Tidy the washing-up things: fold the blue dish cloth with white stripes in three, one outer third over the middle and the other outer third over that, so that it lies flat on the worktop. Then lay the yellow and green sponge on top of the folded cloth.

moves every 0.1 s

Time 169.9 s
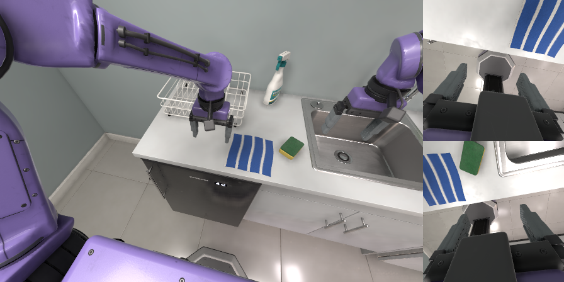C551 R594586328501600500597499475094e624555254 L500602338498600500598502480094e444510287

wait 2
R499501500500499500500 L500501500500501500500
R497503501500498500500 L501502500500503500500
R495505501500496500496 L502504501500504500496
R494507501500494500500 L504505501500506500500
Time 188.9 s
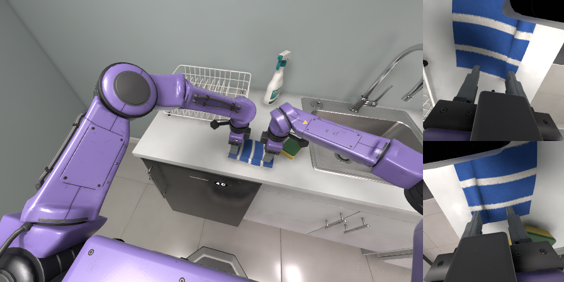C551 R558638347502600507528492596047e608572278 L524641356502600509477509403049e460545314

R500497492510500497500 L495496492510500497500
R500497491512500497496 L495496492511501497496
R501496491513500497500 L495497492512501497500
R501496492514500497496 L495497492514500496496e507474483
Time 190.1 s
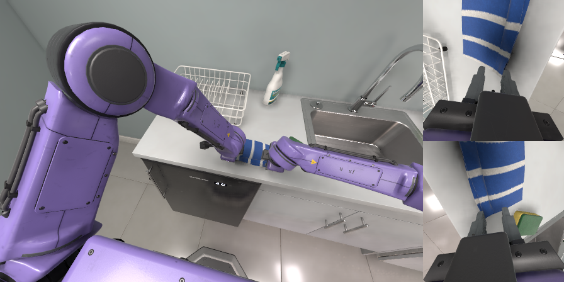C550 R559636338513588547525452584032e618572269 L520639349513587548480550416032e467525298

R500501496504501499500 L497501498505500499500e483506514
R502501491509500498496 L496502493510500497497
R502501488512500497500 L495503490512500497500
R502502488513500496500 L495504490513500496497
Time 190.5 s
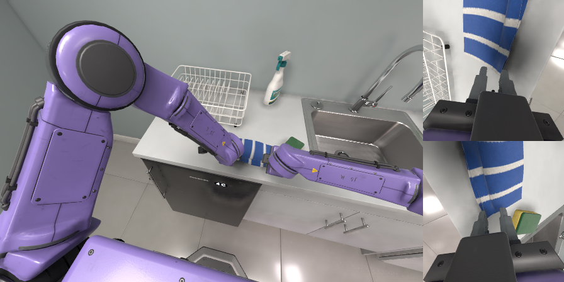C551 R559637336515583553524445580025e619572266 L518640347515582555481557420025e465526300

R501503492512500496500 L496504494512500497500
R500504496511500497500 L497505498511500496500
R500505499509500498500 L499505501509500497500
R500505499508500498503e501510498 L501506501507500498500
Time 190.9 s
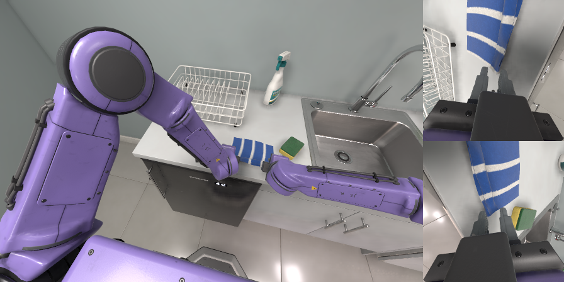C551 R560638333518575564522433571025e620574265 L517641345518573566484568429022e467528301

R500506500506500498500 L502505502505500499500
R499505500504500499495e500514499 L501504503504500499500
R499503501503500499500 L500503503
hold
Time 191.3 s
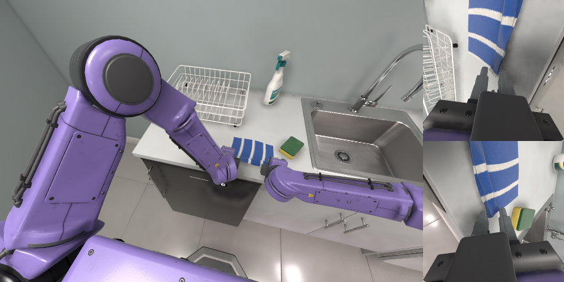C551 R559640333519570568521429567023e620577265 L518643346519569570484572432022e468530302

hold
R500500500
hold
hold
hold
